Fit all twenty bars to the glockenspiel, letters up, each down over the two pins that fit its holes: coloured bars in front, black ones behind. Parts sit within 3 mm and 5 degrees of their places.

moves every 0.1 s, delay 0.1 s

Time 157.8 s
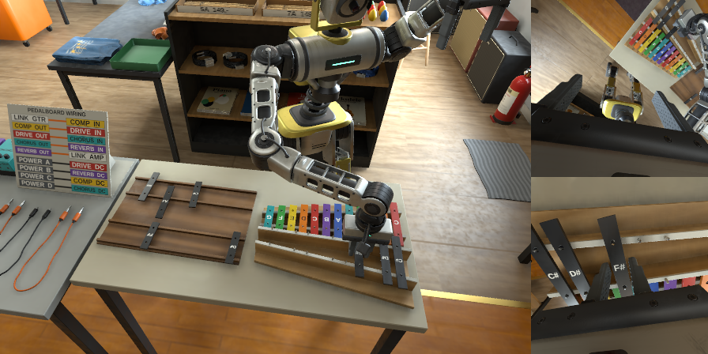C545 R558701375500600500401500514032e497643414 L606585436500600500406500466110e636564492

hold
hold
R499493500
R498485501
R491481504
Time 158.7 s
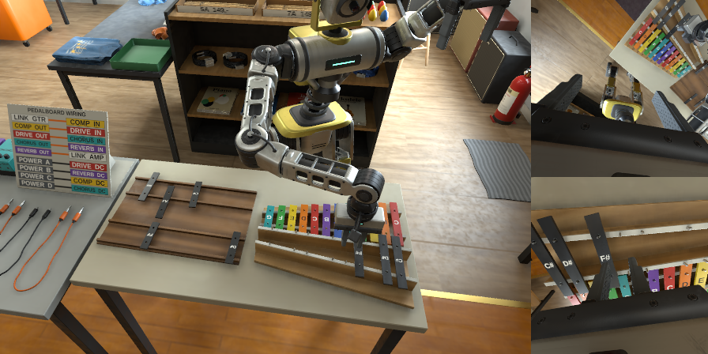C545 R550693379500600500401500514028e487641414 L606585436500600500406500466110e636564492

R447497523
R447499523
R447501522501500501500
R447502523
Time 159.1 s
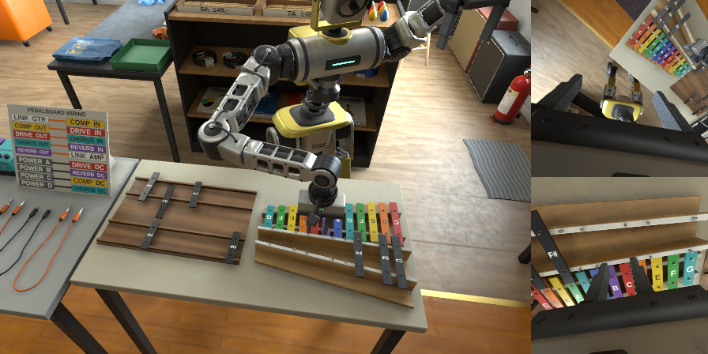C545 R528692388501600499401501514032e463640421 L606585436500600500406500466110e636564492

R448501524
R448500524
R448500524
R449500525
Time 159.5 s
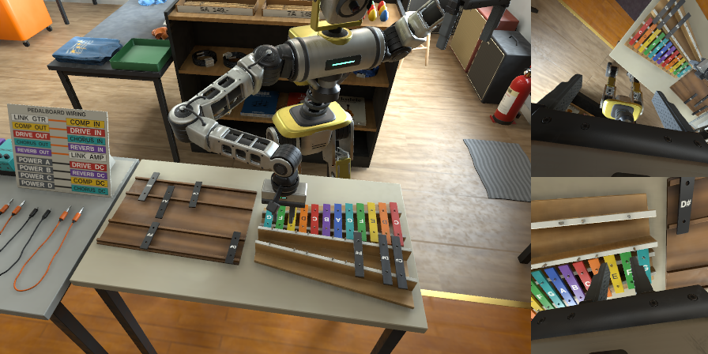C545 R506692398500600499401500514032e444635435 L606585436500600500406500466110e636564492

R449499525
R449499525501501500500
R449499525
R447499525
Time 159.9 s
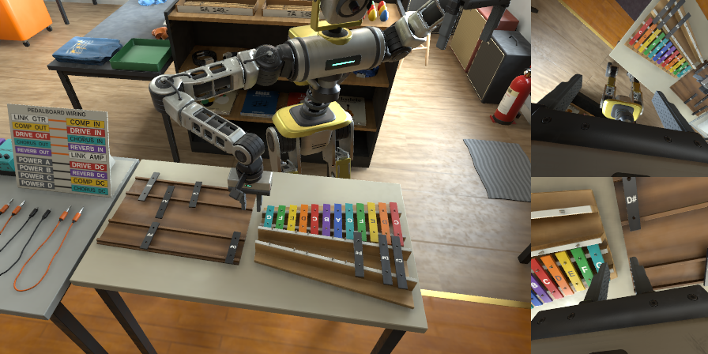C545 R484692408500600500401500515032e429625454 L606585436500600500406500466110e636564492

R446499525500500500500e488471552
R446500526
R447501526
R447502526
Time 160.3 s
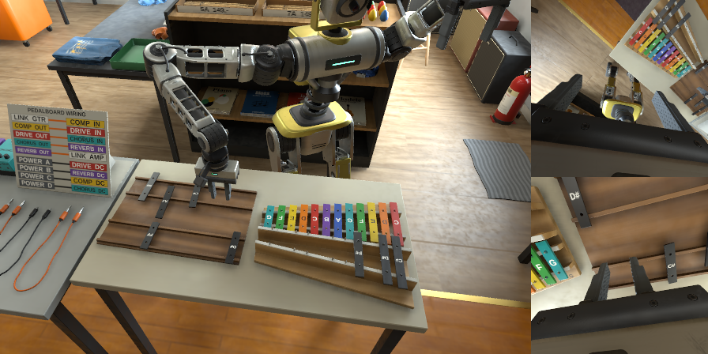C545 R461692419500600500401500515032e424612476 L606585436500600500406500466110e636564492

R448501525
R448501525e505487534
R448501524e505492530
R449500523e505495525
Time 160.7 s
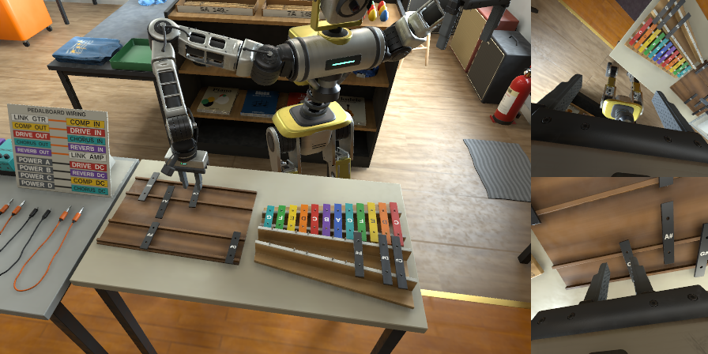C545 R439692429500600500401500515032e425604492 L606585436500600500406500466110e636564492

R450500523
R450501523
R450503524
R453512522
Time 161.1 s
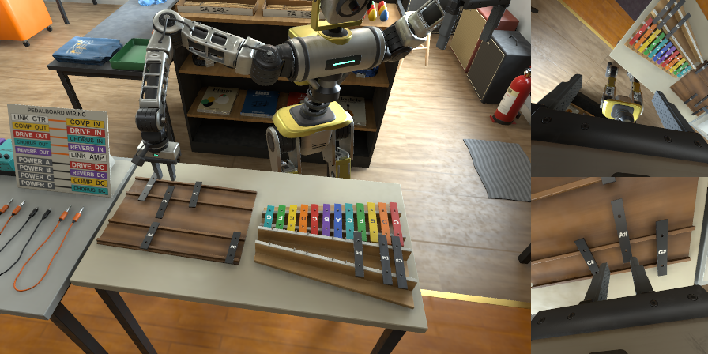C545 R417692439500600500401500515032e427602501 L606585436500600500406500466110e636564492

R458523519e496516500
R471530513
R484532506
R494526503
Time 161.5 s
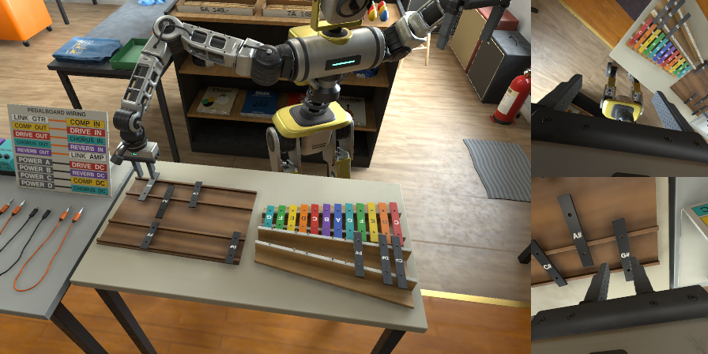C545 R400701447501600500401501515032e426608502 L606585436500600500406500466110e636564492

R499518501
R500509501
R500503500
hold
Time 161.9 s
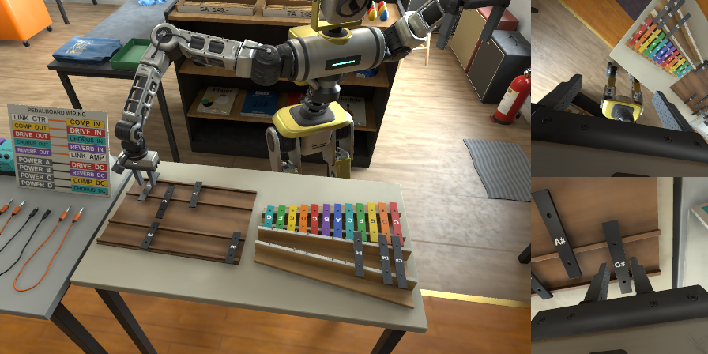C545 R398709448500600500401500515032e425611499 L606585436500600500406500466110e636564492

hold
R501502502500501500500
R501504503
R500507503
R500509501
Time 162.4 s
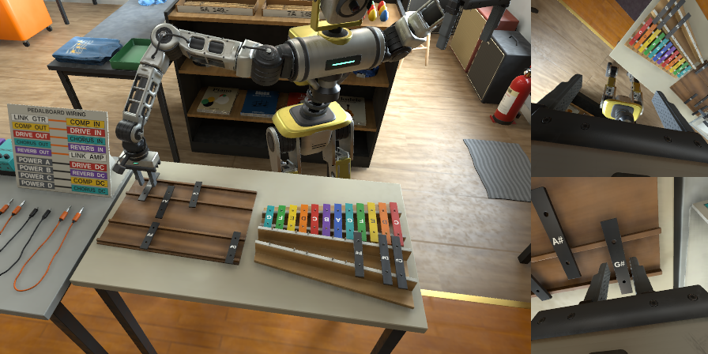C545 R398710449500600500401500516032e425611499 L606585436500600500406500466110e636564492

R500508500
hold
R500501500
R500501500500500500468
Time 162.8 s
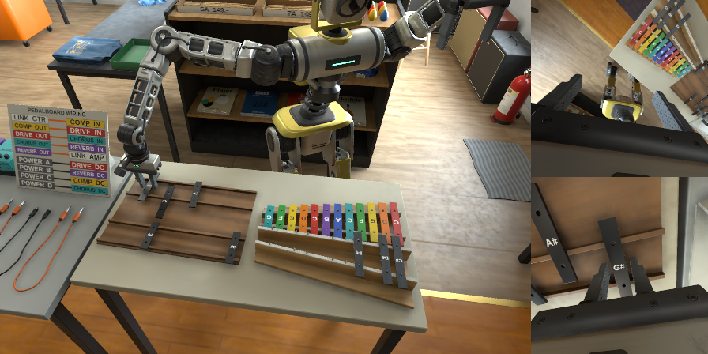C545 R398713449500600500401500516032e424612498 L606585436500600500406500466110e636564492

hold
hold
hold
R499499500
R499492500
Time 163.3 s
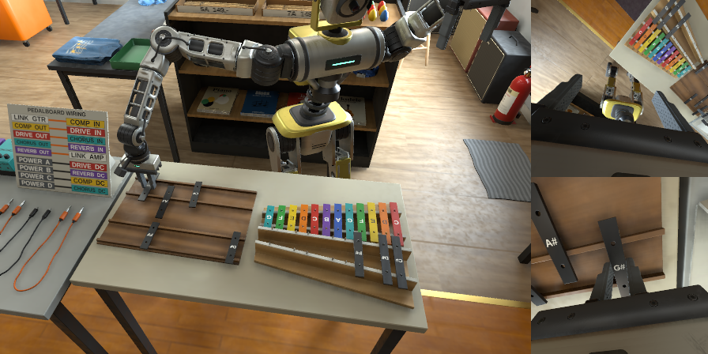C545 R398713449500600500401500516021e424612498 L606585436500600500406500466110e636564492

R500482500e503494510
R504469500e505488514
R508459498e507483516
R519459492e508481514
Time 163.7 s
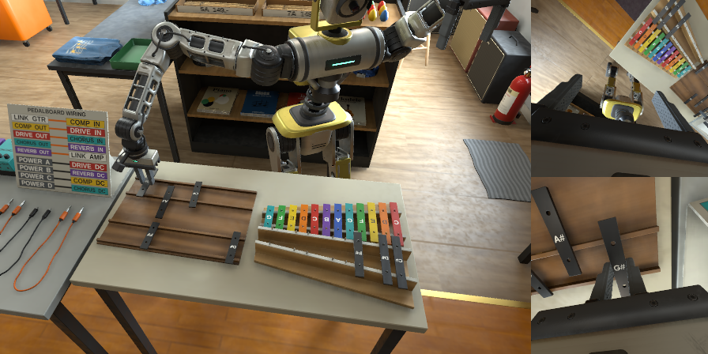C545 R398706449500600500401500516021e425609501 L606585436500600500406500466110e636564492

R531465485
R541477480
R546488478
R550496476
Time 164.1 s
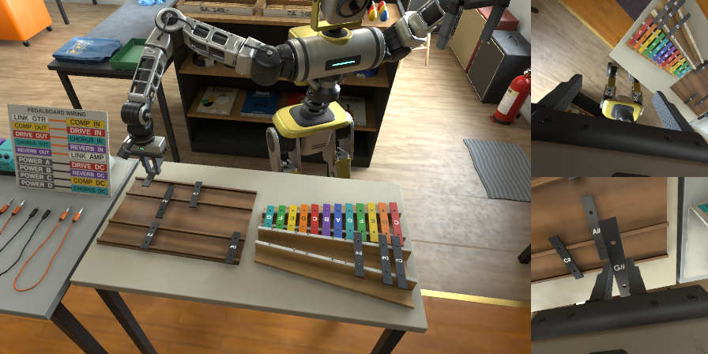C545 R410691443500600500401500516021e428602504 L606585436500600500406500466110e636564492

R551499475e495501482
R550501475e494505478
R549502475e493510475
R549501476500499500500
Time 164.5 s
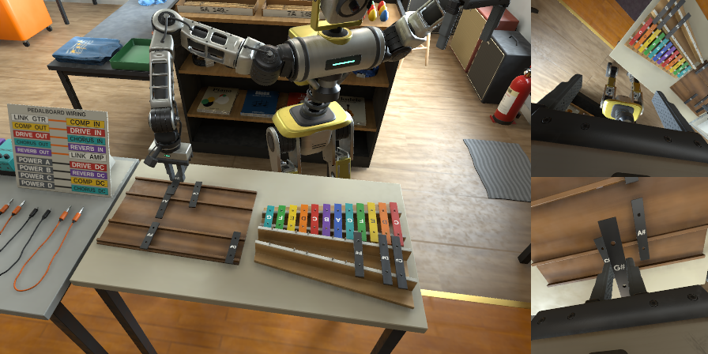C545 R432690433500600500401500516021e426601497 L606585436500600500406500466110e636564492

R550499475
R550498476
R550498476
R549499476
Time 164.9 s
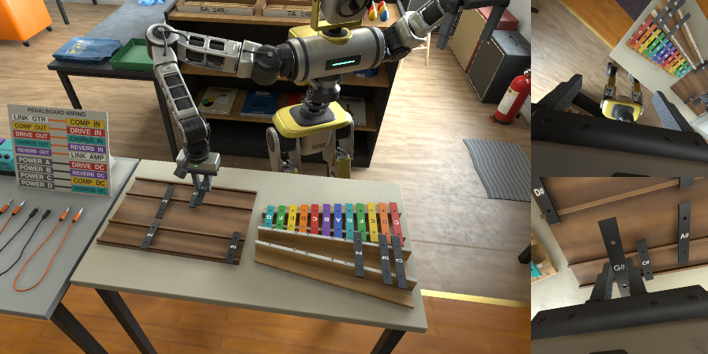C545 R453690423500600500401500515021e424607483 L606585436500600500406500466110e636564492

R548499476
R549499475
R550500474
R551500474
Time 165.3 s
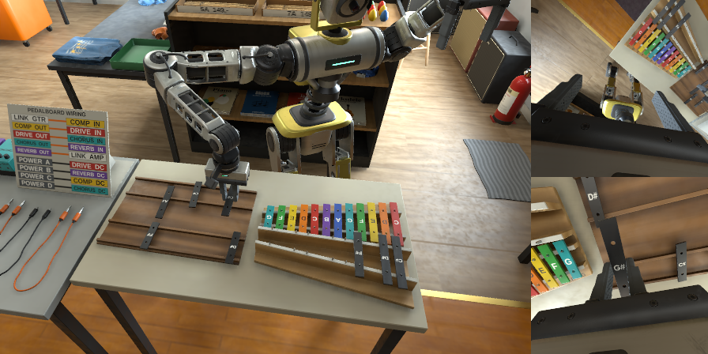C545 R474690413500600500401500515021e426618464 L606585436500600500406500466110e636564492

R551499475499499500500
R551499476
R550501477e533523457
R549501477e538519459
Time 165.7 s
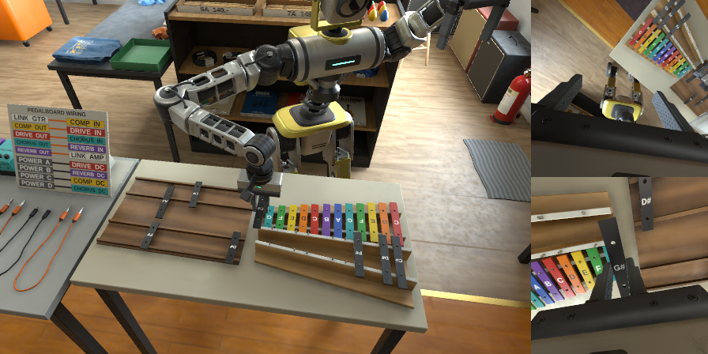C545 R496690403500600500401500514021e436632443 L606585436500600500406500466110e636564492

R549501476e540516463
R549500476500500499500
R549500476
R549500477
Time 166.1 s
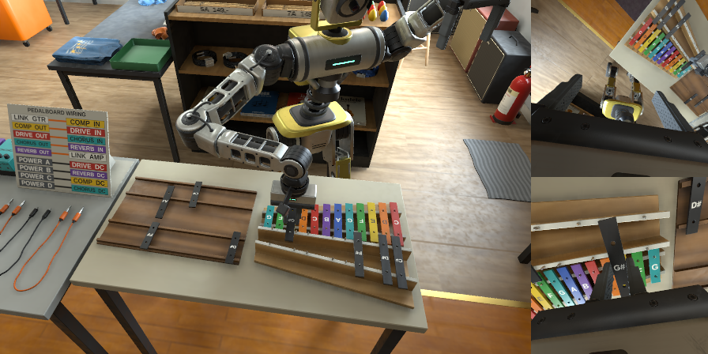C545 R517691393500600500401500514021e453639427 L606585436500600500406500466110e636564492

R549501477
R547502478499499500500
R545504480
R537508483
